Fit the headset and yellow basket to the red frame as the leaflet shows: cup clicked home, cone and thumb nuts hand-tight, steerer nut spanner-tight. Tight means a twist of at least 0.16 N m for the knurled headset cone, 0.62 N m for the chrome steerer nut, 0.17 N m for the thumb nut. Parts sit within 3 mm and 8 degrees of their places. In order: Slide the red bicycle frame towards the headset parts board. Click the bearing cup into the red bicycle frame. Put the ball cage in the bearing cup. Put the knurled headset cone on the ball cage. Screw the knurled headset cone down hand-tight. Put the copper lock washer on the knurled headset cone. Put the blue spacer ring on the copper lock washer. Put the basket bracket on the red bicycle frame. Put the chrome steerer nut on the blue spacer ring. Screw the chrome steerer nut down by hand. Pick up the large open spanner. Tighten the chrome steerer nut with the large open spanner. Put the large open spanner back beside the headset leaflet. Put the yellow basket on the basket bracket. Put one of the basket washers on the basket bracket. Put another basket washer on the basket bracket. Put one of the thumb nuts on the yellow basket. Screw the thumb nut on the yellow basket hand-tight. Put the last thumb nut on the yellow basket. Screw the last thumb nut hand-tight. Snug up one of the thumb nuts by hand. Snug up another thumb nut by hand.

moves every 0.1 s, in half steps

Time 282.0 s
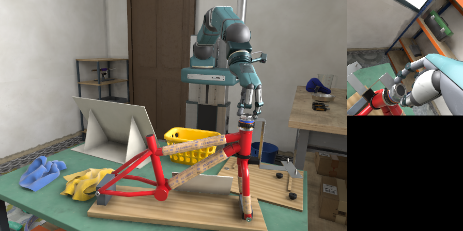C515 R548539419500600500503500400006t499530625i531559625m506544570e541467534

Rt513508499i492491496
Rt513509498i492490496
Rt513510497i491490495
Rt514511496i491490495
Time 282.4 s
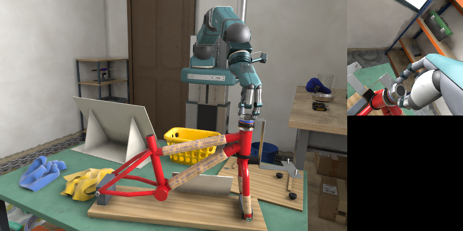C515 R548539419500600500503500400012t504526625i525563625m506544570e541467534

Rt515512496i492489495
Rt514514496i494488496
Ri496487496
Rt505500499i496501500
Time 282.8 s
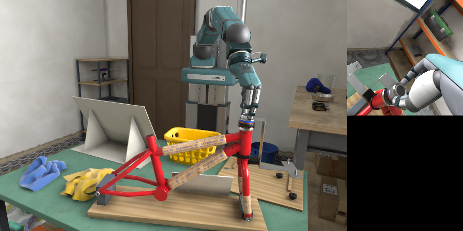C515 R548539419500600500503500400016t515524624i516566625m506544570e541467534

Rt503497499i498504500
Rt502495499i499505500
Rt499497500i502504500
Rt490499500i509501500
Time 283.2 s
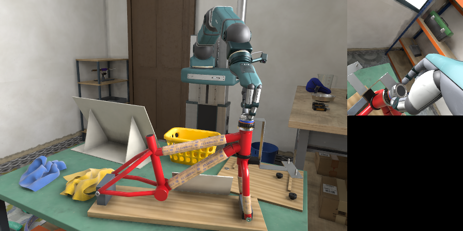C515 R548539419500600500503500400023t516519624i516571625m506544570e541467534

Rt483504500i516496500
Rt481509500i517492500
Rt488510500i510491500
Rt499512500i501489499
